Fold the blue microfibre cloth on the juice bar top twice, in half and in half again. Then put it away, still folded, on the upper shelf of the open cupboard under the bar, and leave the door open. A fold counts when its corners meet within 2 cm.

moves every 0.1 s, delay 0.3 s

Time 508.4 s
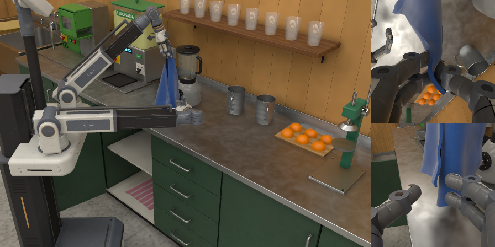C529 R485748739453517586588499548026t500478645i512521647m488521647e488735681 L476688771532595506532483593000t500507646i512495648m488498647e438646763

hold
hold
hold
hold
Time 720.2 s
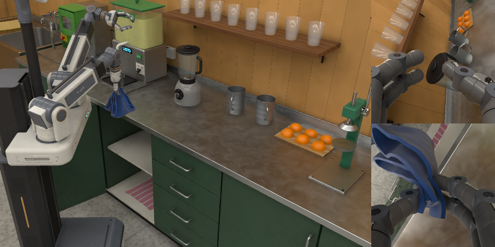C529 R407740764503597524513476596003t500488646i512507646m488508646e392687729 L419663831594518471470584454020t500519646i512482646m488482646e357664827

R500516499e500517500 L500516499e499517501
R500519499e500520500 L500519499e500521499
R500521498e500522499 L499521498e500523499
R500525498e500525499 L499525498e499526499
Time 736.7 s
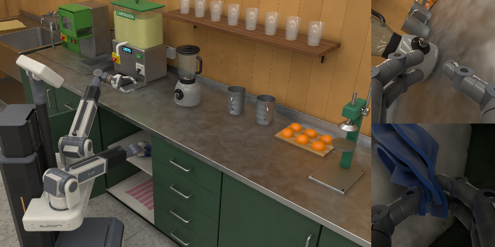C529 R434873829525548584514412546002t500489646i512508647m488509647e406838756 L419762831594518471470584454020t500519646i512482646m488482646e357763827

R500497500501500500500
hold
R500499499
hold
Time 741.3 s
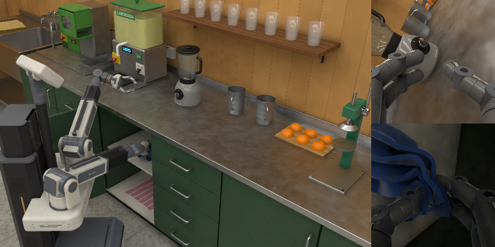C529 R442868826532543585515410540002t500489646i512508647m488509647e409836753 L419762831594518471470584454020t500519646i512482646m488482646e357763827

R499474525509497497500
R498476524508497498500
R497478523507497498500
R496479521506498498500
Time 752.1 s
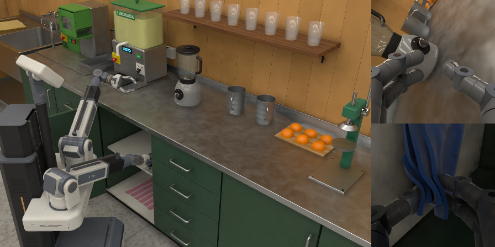C529 R450884802553552567532415542011t500485645i512513646m488514646e404844741 L419762831594518471470584454020t500519646i512482646m488482646e357763827

R492499489498500502500t500502500i500498500m500499500
R491499490498500502500
R492499490498500502500i500499500
R492498490498500501500
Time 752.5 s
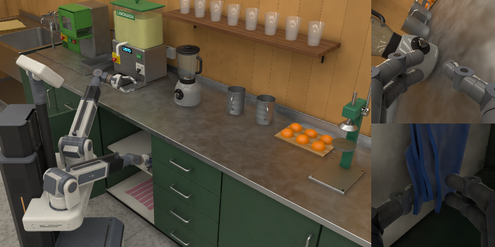C529 R447884799551557565534418545025t500478645i512521647m488520646e402842738 L419762831594518471470584454020t500519646i512482646m488482646e357763827

R492496490498500501500
R492495490
R493496492499500501500
R495497494
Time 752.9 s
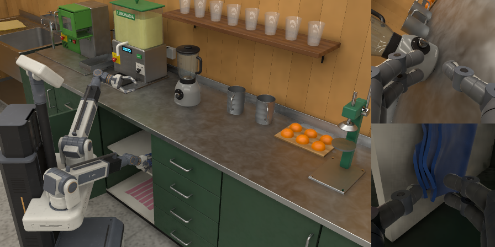C529 R444884795550560563536420547022t500480645i512519647m488520646e400840735 L419762830594518471470584454020t500519646i512482646m488482646e357763827

hold
hold
hold
R499495500501502502500t500491500i500509500m500508500
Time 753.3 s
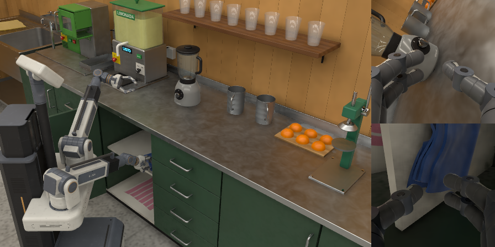C529 R441883792549561562537421548022t500480645i512519647m488520646e398839733 L419762831594518471470584454020t500519646i512482646m488482646e357763827

R497491501502504505500t500483500i500517500m500517500
R494488502504506507500t500482500i500517500m500517500
R493486502506508508500t500488500
R493487503507509509500
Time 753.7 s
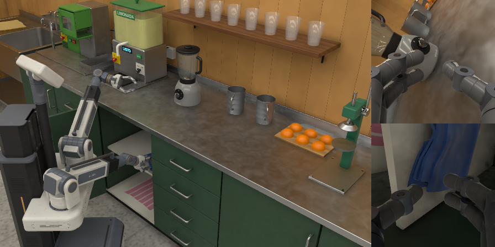C529 R441882792549561562540421547029t500476645i512523647m488523646e397837734 L419762830594518471470584454020t500519646i512482646m488482646e357763827

R494489503508509509500
R496492503508509509500
R497495503507509509500i500501500
R498497503507509509500
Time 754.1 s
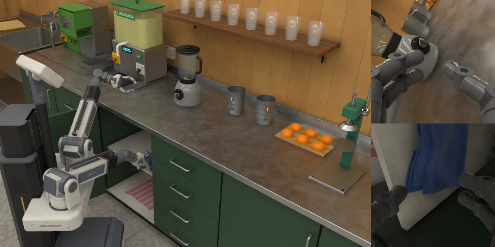C529 R438877793548562562554423535058t500462645i512537647m488537646e395833735 L419762830594518471470584454020t500519646i512482646m488482646e357763827

R499497504508509510500
R500496504508510511500
R500496505508511511500
R500497505508511512500
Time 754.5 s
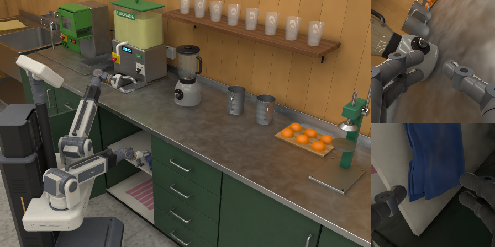C529 R437876795548562562568429518059t500461645i512537647m488537646e395832736 L419762831594518471470584454020t500519646i512482646m488482646e357763827

R501498505509511512500
R501498505509511512500
R501497505508511512500
R501497505508510511500
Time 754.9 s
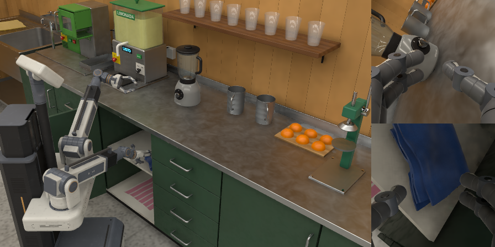C529 R437875797547563562581441499059t500461645i512537647m488537646e396831738 L419762831594518471470584454020t500519646i512482646m488482646e357763827

R502498505508510511500
R502498505507510510500
R502497505506509509500
R501498504506508509500
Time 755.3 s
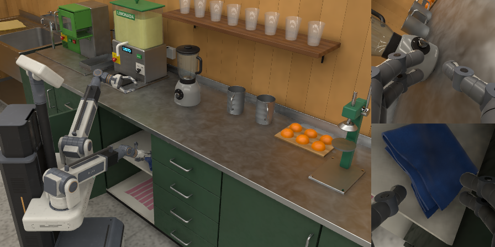C529 R438874799546563562588457479059t500461645i512537647m488537646e397830740 L419762831594518471470584454020t500519646i512482646m488482646e357763827

R501498503506507508500
R501498502505506507500
R501498502503505505500
R501499502502503503500
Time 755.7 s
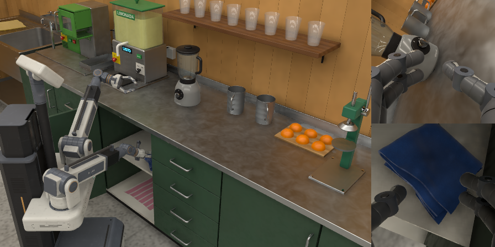C529 R438874801546564562589470465059t500461645i512537647m488537646e398830742 L419762831594518471470584454020t500519646i512482646m488482646e357763827

R500499501502502502500
hold
hold
R501499499500502501500t500504500i500496500m500496500
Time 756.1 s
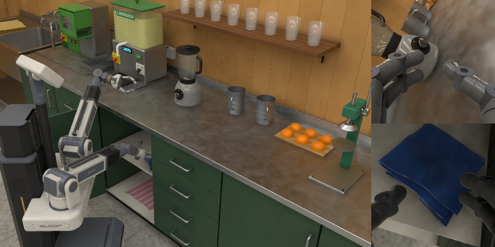C529 R439874803545564562588479457059t500461645i512537647m488537646e398830743 L419762831594518471470584454020t500519646i512482646m488482646e357763827

R501500499500504501500t500512500i500488500m500488500
R502501499501507502500t500512500i500488500
R503502498501510503500t500512500i500488500m500488500
R504502497501513504500t500512500i500487500m500488500
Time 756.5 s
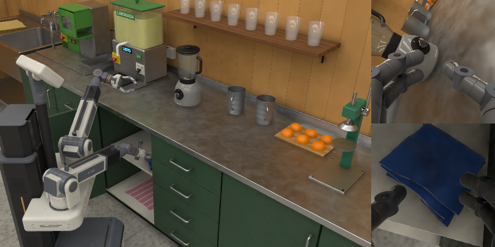C529 R439874803546565561587481455056t500463645i512536647m488536646e398830744 L419762831594518471470584454020t500519646i512482646m488482646e357763827

R505503497501515504500t500503499i500497499m500498499
R505504497502516504500t500510497i500492498m500493498
R505504497502516504500t500504500i500496500m500495500
R506504497502515504500t500508498i500493498m500494499
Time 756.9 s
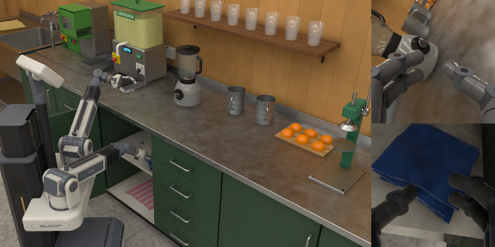C529 R441875802552566554580486441026t500478646i512521647m488522647e397830747 L419762831594518471470584454020t500519646i512482646m488482646e357763827

R506504497501514503500t500499502i500499501m500500501
R506504497501512503500t500502500i500498500m500499500
R507505496502512502500t500508497i500493498m500494498
R509506496502512502500t500501500i500499500m500499500
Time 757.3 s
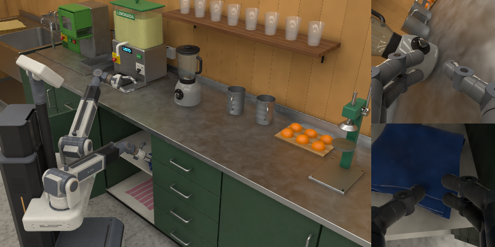C529 R444878800559568543565492424015t500484644i512516646m488516646e396831752 L419762831594518471470584454020t500519646i512482646m488482646e357763827

R509506496501512502500t500506498i500495499m500495499
R509506495501511502500t500494503i500504502m500502502
R509507495502511502500
R509507496502510502500t500495502i500504501
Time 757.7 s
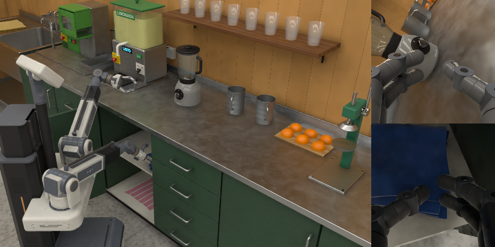C529 R447880799564569534551496414008t500488643i512512645m488514645e397833756 L419762831594518471470584454020t500519646i512482646m488482646e357763827

R508505497501508502500
R505503497501506501500m500501500
R503502498501504500500
R502501498
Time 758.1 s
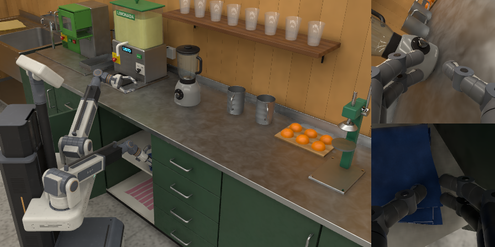C529 R451884797566570526537499407015t500483646i512515647m488515647e399835759 L419762831594518471470584454020t500519646i512482646m488482646e357763827

hold
hold
hold
R499499499
